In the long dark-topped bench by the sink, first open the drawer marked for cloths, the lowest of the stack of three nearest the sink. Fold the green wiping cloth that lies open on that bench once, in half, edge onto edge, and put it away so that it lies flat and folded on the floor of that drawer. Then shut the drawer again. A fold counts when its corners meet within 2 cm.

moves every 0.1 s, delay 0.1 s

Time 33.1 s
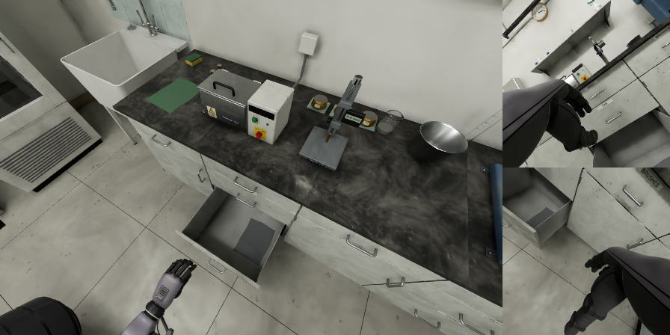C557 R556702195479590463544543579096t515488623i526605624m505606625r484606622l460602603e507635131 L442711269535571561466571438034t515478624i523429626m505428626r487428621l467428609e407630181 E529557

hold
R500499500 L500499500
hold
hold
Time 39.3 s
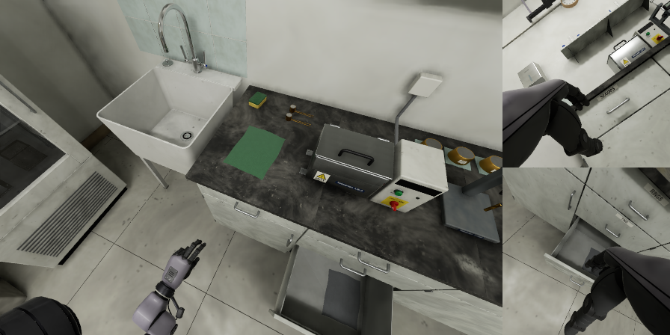C557 R556704195479590463544543579096t515488623i526605624m505606625r484606622l460602603e507635131 L452698285539562568470578446063t516491624i524414626m505412625r489460566l473463559e409633184 E529557

L520466535506500497500t499496500i500504500m500505500
L519466535506500497500t499497500i500503500m500504500
L519466535505500497500t500495500i500503500r500500499
L520466536505500497500t500501500i500501500m500501500
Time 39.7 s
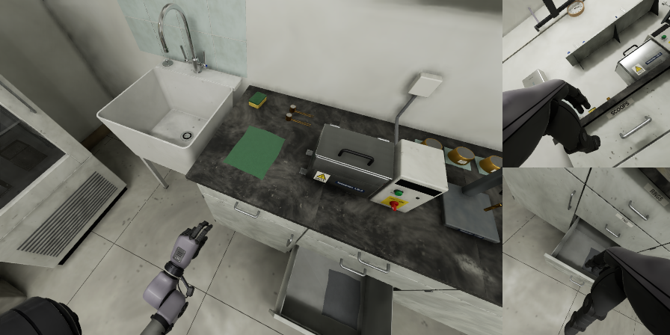C557 R556704195479590463544543579096t515488623i526605624m505606625r484606622l460602603e507635131 L460684300541554573474584452051t515486624i523420626m505420625r489460566l473463559e411638188 E529557

L519467535504500498500t500501500
L519467536504500498500t500501500
L520467537r500500501
L521469538t500499500
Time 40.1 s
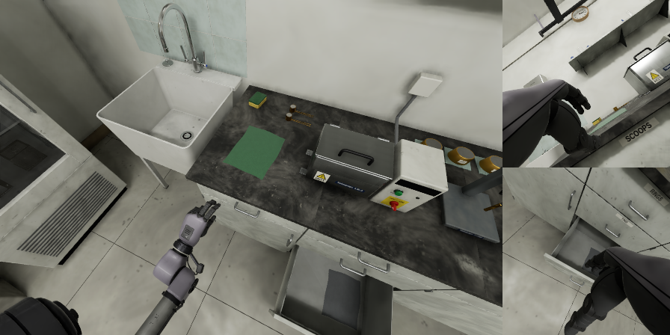C557 R556704195479590463544543579096t515488623i526605624m505606625r484606622l460602603e507635131 L468670315542549576476587457050t515486624i523421626m505421625r489460566l473463559e415644196 E529557

L522471539501499500500
L522474540500499501500
L522478541498500501500
L523480544496500502500
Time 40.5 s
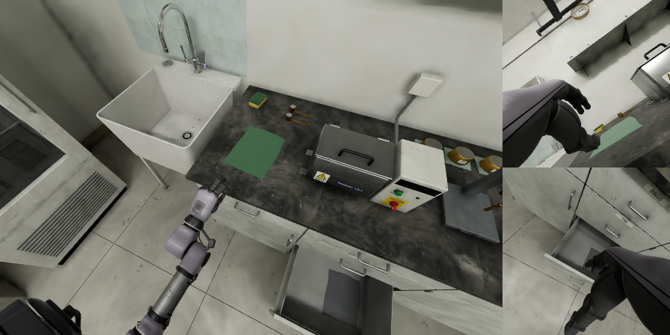C557 R556704195479590463544543579096t515488623i526605624m505606625r484606622l460602603e507635131 L477658332542549576476587457049t515485624i523421626m505421625r489460566l473463559e423651208 E529557

L524483546495500503500
L525487546493500505500
L526490547492499506500
L524494546490499506500
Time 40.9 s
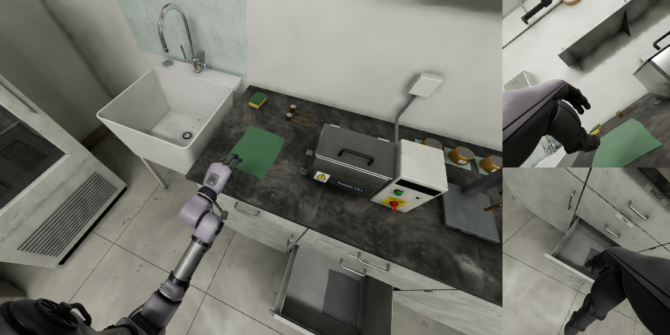C557 R556704195479590463544543579096t515488623i526605624m505606625r484606622l460602603e507635131 L486653349540556573472583451049t515485624i523421626m505421625r489460566l473463559e433656228 E529557

L525497547488499507500
L523499547486500508500
L523500546484500509500
L520501541484499509500
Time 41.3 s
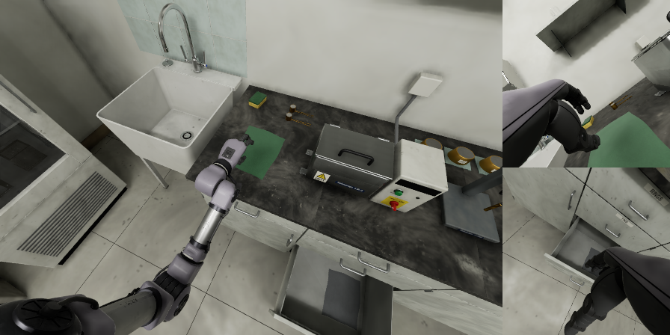C557 R556704195479590463544543579096t515488623i526605624m505606625r484606622l460602603e507635131 L497652371532573560464568436049t515485624i523421626m505421625r489460566l473463559e445654251 E529557

L518502536484499509500
L515502531483499509500
L512500526483499509500
L509500521484500509500
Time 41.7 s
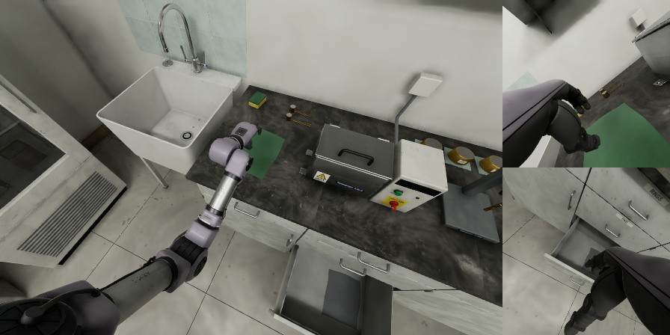C557 R556704195479590463544543579096t515488623i526605624m505606625r484606622l460602603e507635131 L504653385521589540457545422049t515485624i523421626m505421625r489460566l473463559e456646272 E529557

L508500517484500509500
L506499513484500509500
L504497510484499509500
L502497506488500507500
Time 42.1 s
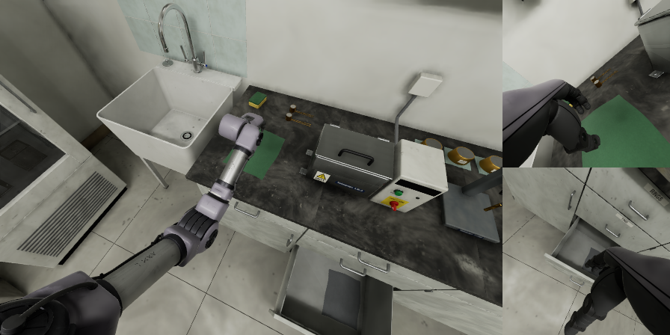C557 R556704195479590463544543579096t515488623i526605624m505606625r484606622l460602603e507635131 L507653391509598518453520414049t515485624i523421626m505421625r489460566l473463559e464633287 E529557

L501498503491500505500
hold
hold
L497516499498500501500
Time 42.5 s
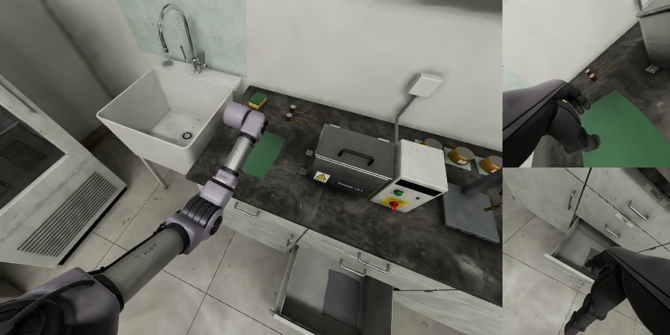C557 R556704195479590463544543579096t515488623i526605624m505606625r484606622l460602603e507635131 L507653391503600507452508412049t515485624i523421626m505421625r489460566l473463559e468626293 E529557

L494532500496500501500
L492544500495500501500
L493543500496499501500
L496538499497499501500
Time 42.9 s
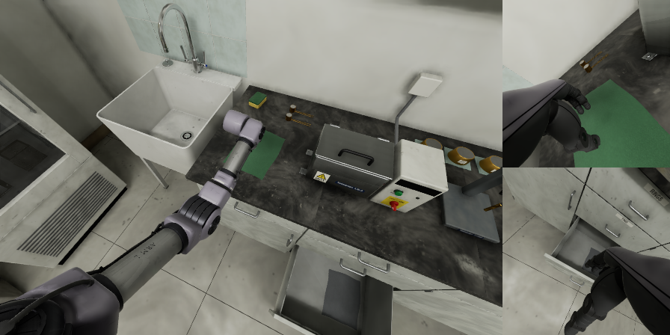C557 R556704195479590463544543579096t515488623i526605624m505606625r484606622l460602603e507635131 L504666391501600502452502412049t515485624i523421626m505421625r489460566l473463559e466626293 E529557

L499527499
L500514500
L500505500
hold
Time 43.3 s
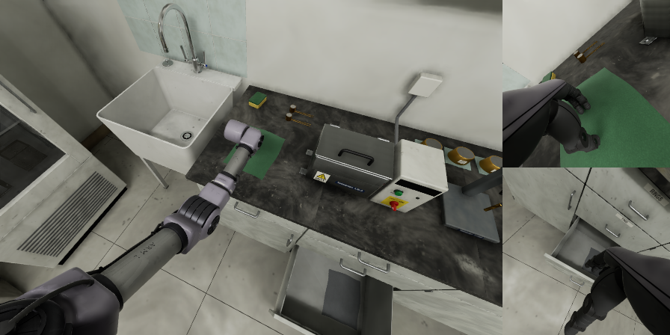C557 R556704195479590463544543579096t515488623i526605624m505606625r484606622l460602603e507635131 L504676391500600500453500412049t515485624i523421626m505421625r489460566l473463559e466626294 E529557

hold
L505503502
L509506503
L508505503
hold
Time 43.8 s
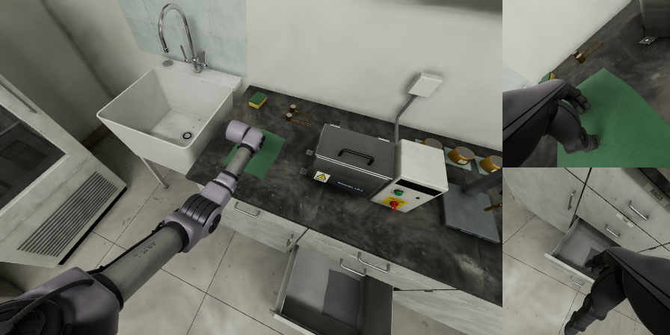C557 R556704195479590463544543579096t515488623i526605624m505606625r484606622l460602603e507635131 L506677392501600500453500412049t515485624i523421626m505421625r489460566l473463559e468625294 E529557

hold
hold
hold
L500502500
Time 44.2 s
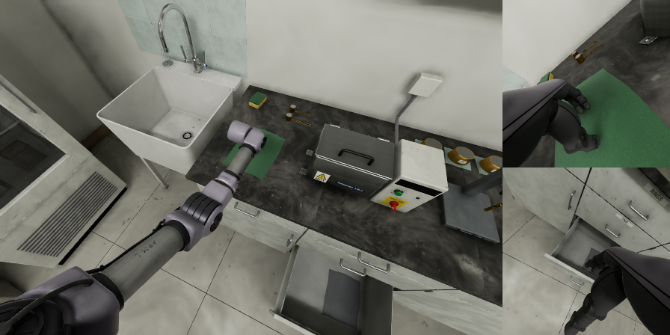C557 R556704195479590463544543579096t515488623i526605624m505606625r484606622l460602603e507635131 L506678392500600500453500412049t515485624i523421626m505421625r489460566l473463559e468624295 E529557

L500504500
L500505500
L500504500
L500505500
